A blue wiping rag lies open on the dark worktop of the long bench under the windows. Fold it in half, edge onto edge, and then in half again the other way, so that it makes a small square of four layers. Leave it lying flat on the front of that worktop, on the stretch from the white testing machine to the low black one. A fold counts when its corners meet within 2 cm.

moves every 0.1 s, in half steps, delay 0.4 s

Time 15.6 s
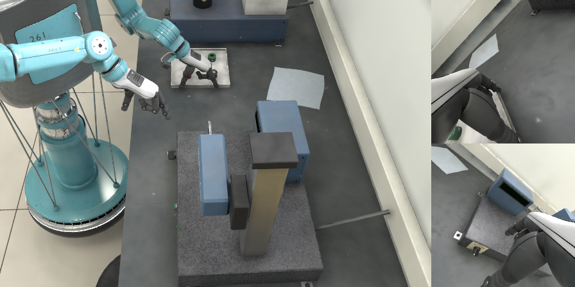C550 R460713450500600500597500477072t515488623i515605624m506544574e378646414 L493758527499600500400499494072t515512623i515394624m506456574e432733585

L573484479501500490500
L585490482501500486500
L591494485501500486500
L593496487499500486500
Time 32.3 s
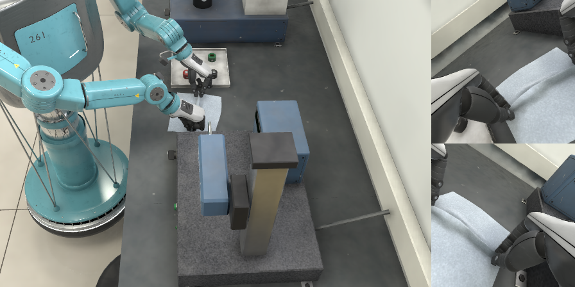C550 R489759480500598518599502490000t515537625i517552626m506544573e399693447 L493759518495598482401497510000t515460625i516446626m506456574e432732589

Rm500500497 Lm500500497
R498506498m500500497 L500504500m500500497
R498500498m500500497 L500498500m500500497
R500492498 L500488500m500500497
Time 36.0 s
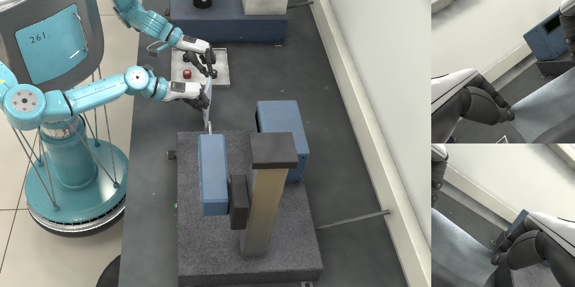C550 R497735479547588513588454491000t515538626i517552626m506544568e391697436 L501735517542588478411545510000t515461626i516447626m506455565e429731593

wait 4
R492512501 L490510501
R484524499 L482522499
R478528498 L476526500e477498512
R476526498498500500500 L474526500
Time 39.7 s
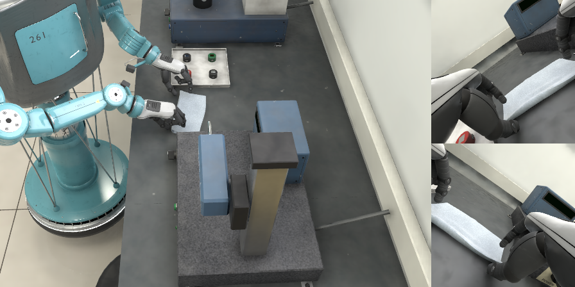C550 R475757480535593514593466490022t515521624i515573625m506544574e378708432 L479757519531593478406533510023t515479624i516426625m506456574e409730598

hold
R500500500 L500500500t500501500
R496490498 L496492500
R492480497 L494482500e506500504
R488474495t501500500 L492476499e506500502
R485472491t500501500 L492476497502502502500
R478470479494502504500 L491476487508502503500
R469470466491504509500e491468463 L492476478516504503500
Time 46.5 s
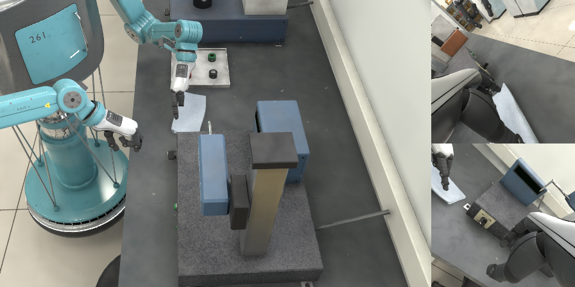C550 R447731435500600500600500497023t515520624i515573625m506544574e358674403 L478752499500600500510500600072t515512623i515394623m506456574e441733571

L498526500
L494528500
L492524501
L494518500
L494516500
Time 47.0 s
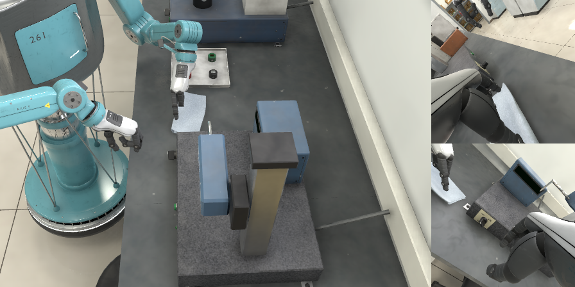C550 R447731435500600500600500497023t515520624i515573625m506544574e358674403 L478753499500600500510500600072t515512623i515394623m506456574e440733572

L496510500
L498504500
hold
hold
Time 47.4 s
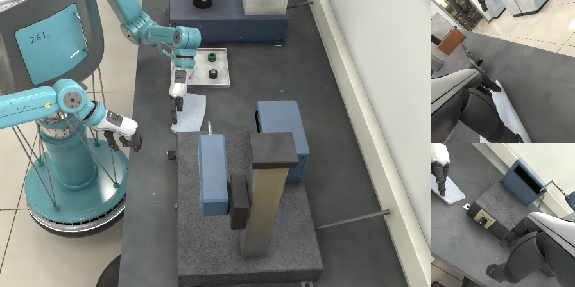C550 R447731435500600500600500497023t515520624i515573625m506544574e358674403 L477758499500600500510500600072t515512623i515394623m506456574e438734573

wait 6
L500490500t500492502i500509502
L502480500t500486502i500514502
L508478499t500484501i500517501
L512482499t500488500i500513500
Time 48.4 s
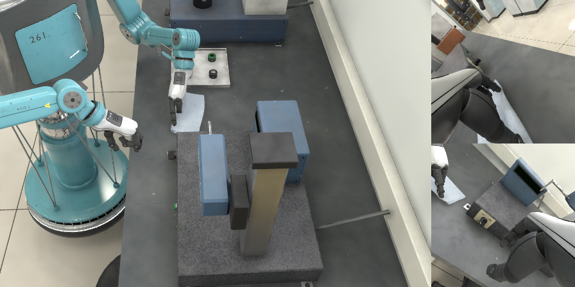C550 R447731435500600500600500497023t515520624i515573625m506544574e358674403 L476759499500600500510500600072t515512623i515394623m506456574e438734573

L518488497500498500500t500491500i500512500
L522492496t500489500i500513500
L524496496500498500500t500488500i500511500
L522496496500498500500t500490500i500505500
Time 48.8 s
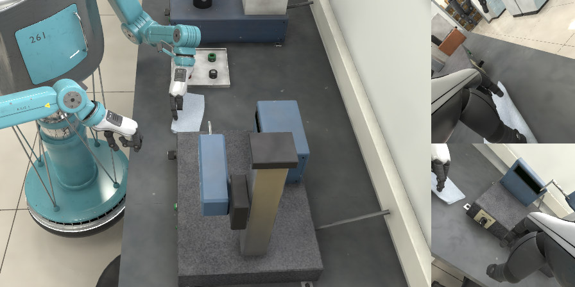C550 R447731435500600500600500497023t515520624i515573625m506544574e358674403 L478755499500600500510500600047t515496625i515412625m506456574e440733572

L514498499t500501500i500502500
Lt500498499i500507499m500500499
Lt500498500i500502500m500500501
Lt500495500m500500501
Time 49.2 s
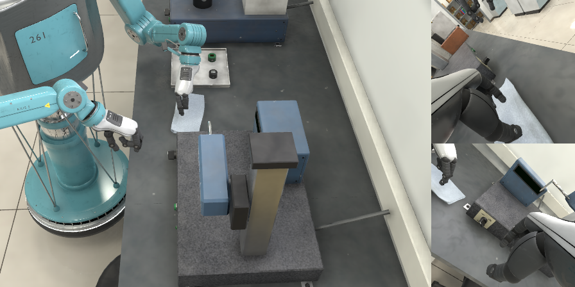C550 R447731435500600500600500497023t515520624i515573625m506544574e358674403 L482754498500600500508500600028t515484625i515425625m506456574e443732570

L500502500t500498500i500501500m500500501
L500514498502498500500t500498500i500499500
L500528498e488506495
L500530498
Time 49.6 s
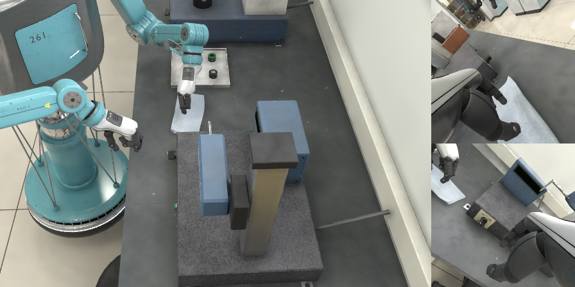C550 R447731435500600500600500497023t515520624i515573625m506544574e358674403 L483754498500600500508500600025t515482624i515428625m506456574e444732570

L500522500
L500512500
hold
hold
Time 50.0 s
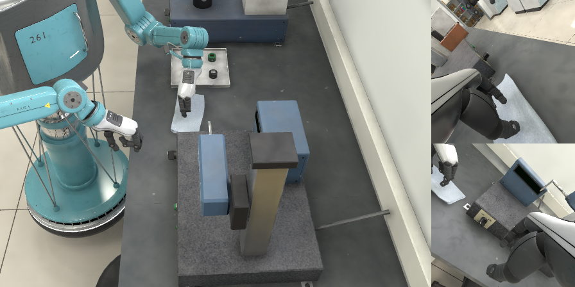C550 R447731435500600500600500497023t515520624i515573625m506544574e358674403 L483758498500600501507499600024t515480624i515427625m506456574e442733570

Lt500497500i500502500
L498506502t500495500i500504500
hold
Lt500495500i500504500
L500508502t500495500i500504500
Lt500495500i500504500
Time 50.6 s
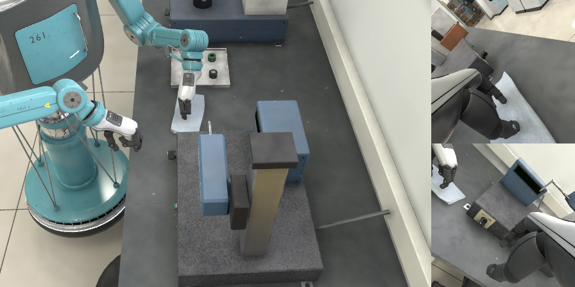C550 R447731435500600500600500497023t515520624i515573625m506544574e358674403 L483759498500600500507499600022t515479624i515428625m506456574e442733570

Lt500495500i500504500
L500506500t500495500i500504500
Lt500495500i500504500
Lt500496500i500504500
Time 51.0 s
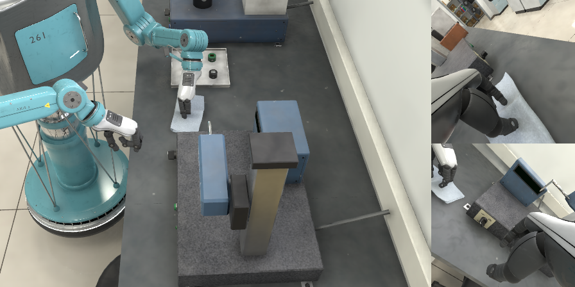C550 R447731435500600500600500497023t515520624i515573625m506544574e358674403 L483759498500600500507500600015t515474625i515432625m506456574e442733570

Lt500495500i500504500
Lt500495500i500504500
Lt500495500i500504500
Lt500495500i500504500
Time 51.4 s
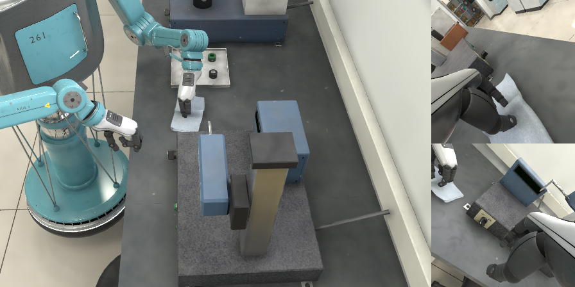C550 R447731435500600500600500497023t515520624i515573625m506544574e358674403 L483759498500600501507499600008t515469625i515436625m506456574e442733570

Lt500495500i500504500
Lt500495500i500504500
L498508502t501494500i501504500
Lt501493500i501505500
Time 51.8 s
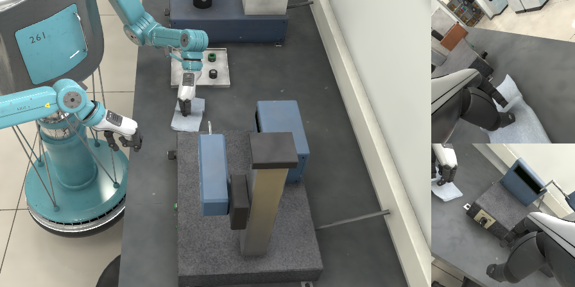C550 R447731435500600500600500497023t515520624i515573625m506544574e358674403 L483759498500600501507499600000t515463625i516441625m506456574e442733570

L500508502t501496499
Lt501492497i501507498m500500499
L498508500t501486496i502514496m500500497
L498506502
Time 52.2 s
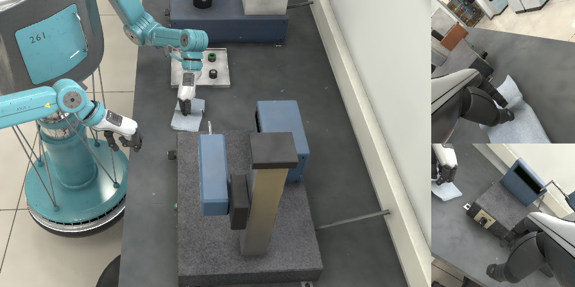C550 R447731435500600500600500497023t515520624i515573625m506544574e358674403 L483759498501600500507500600000t515460626i516443626m506456574e442733570

Lm500500497
L500508502t501485496m500500497
Li502513496m500500497
Lm500500497
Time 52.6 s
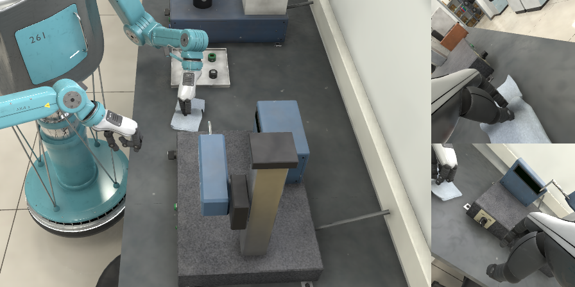C550 R447731435500600500600500497023t515520624i515573625m506544574e358674403 L483759498500600500507500600000t515460626i516444627m506456572e442733570

Lm500500497
Li502513496m500500497
Lm500500497
L498506500m500500497
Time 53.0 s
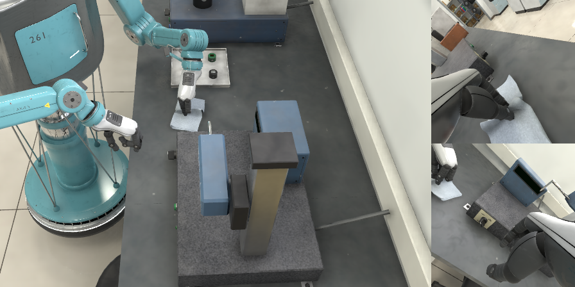C550 R447731435500600500600500497023t515520624i515573625m506544574e358674403 L483759498500600500507500600000t515460626i516445627m506456569e442733570

Lm500500497
L500508500m500499498
hold
hold
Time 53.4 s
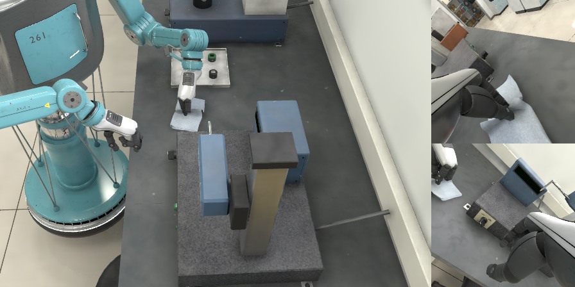C550 R447731435500600500600500497023t515520624i515573625m506544574e358674403 L483758498500600500507499600000t515460626i516445627m506456565e442733570

hold
L498506500
hold
hold
L498508502
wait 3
L500496500
L500490500
L500482500
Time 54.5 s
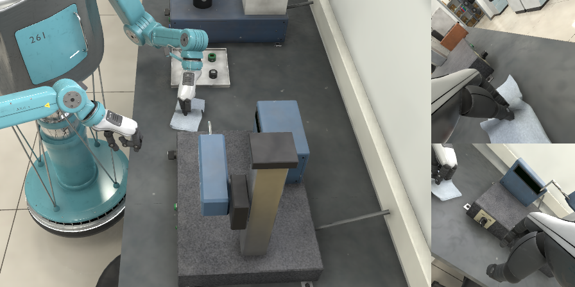C550 R447731435500600500600500497023t515520624i515573625m506544574e358674403 L483759498500600500507500600000t515460626i516445627m506455563e442733570

L498474500
L500470500
L500470500
L500472500
L500474500
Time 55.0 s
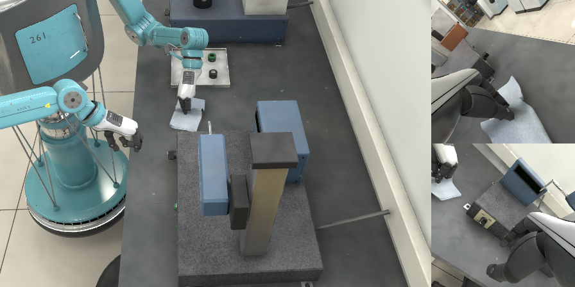C550 R447731435500600500600500497023t515520624i515573625m506544574e358674403 L483756498500600501507499600000t515460626i516445627m506455563e443733570

L502482500
hold
L500500500
hold
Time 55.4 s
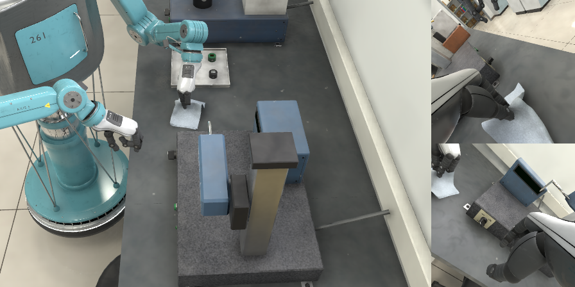C550 R447731435500600500600500497023t515520624i515573625m506544574e358674403 L483750498500600501507499600000t515460626i516445627m506455563e445732569

L498498500
L496486498496500500500
L496472496492498501500
L494464494490498501500
L492464495488498501500
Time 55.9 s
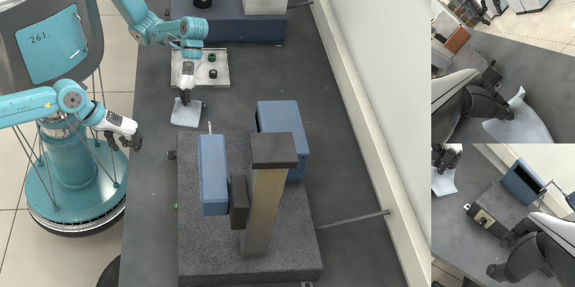C550 R447731435500600500600500497023t515520624i515573625m506544574e358674403 L483748498500600501507499600000t515460626i516445627m506455563e446732569

L489468493488498501500e489504491
L485470489486498501500
L477474482482498501500
L468480476478496502500
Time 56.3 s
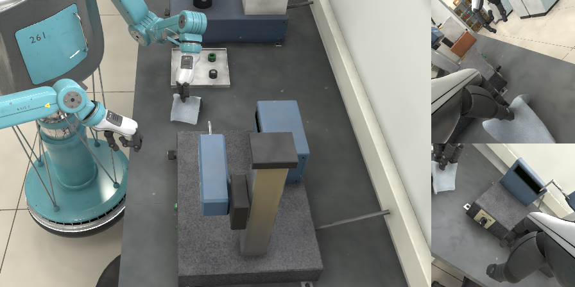C550 R447731435500600500600500497023t515520624i515573625m506544574e358674403 L481741497500600494506506600000t515460626i516445627m506455563e446732568

L464486469478494502500e462514507
L462492467478494500500e467510518
L459496465478494500500e468510524
L459500465478494500500e468508524
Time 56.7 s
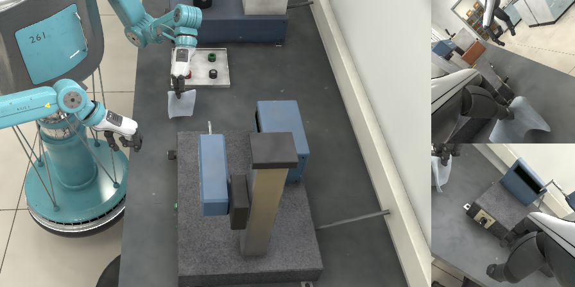C550 R447731435500600500600500497023t515520624i515573625m506544574e358674403 L477735493499598481504519598000t515460626i516445627m506455563e441734567

L459502463478494500500e466506523
L457502463480494501500e466504523
L457504463480494499500e467504520
L459504465480494499500e469504518
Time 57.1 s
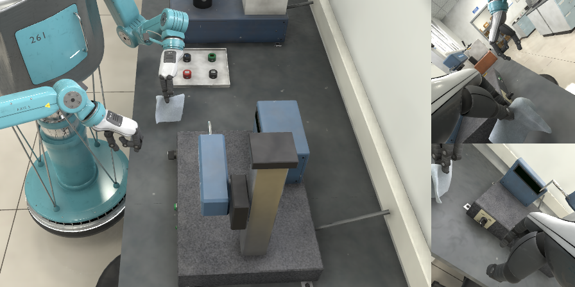C550 R447731435500600500600500497023t515520624i515573625m506544574e358674403 L468734485501594466499534594000t515460626i516445627m506455563e434736571

L474502478486496501500e481502511
hold
hold
hold
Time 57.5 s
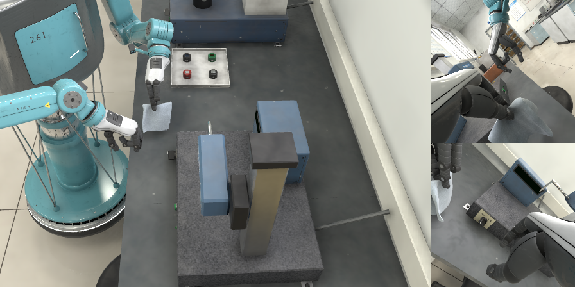C550 R447731435500600500600500497023t515520624i515573625m506544574e358674403 L460734476503588452495548588000t515459626i516445627m506455563e427736575

hold
hold
hold
hold
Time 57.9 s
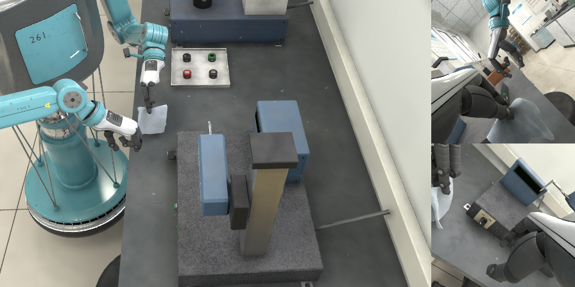C550 R447731435500600500600500497023t515520624i515573625m506544574e358674403 L458734475503587450494550587000t515459626i516445627m506455563e426736575

hold
hold
hold
hold
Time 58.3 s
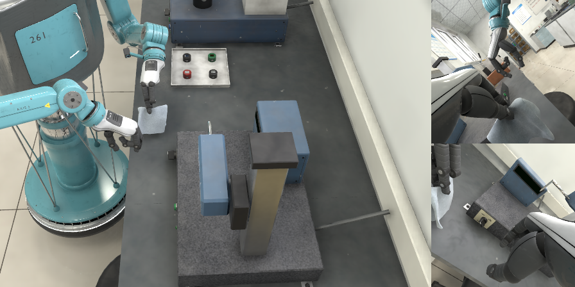C550 R447731435500600500600500497023t515520624i515573625m506544574e358674403 L458734475503587450494550587000t515459626i516445627m506455563e426736575

hold
hold
hold
hold
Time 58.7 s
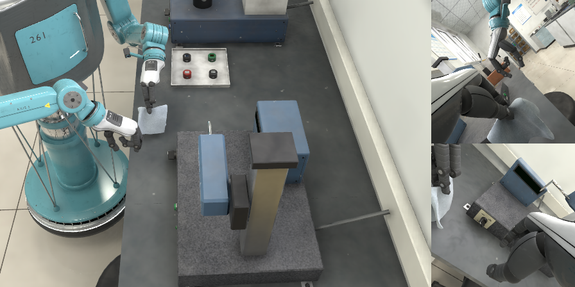C550 R447731435500600500600500497023t515520624i515573625m506544574e358674403 L458734475503587450494550587000t515459626i516445627m506455563e426736575

hold
L501504492496500498500e502500502
L501510484494500498500e506498506
L501514482494500498500e509498509
L501514488492500499500e507496514
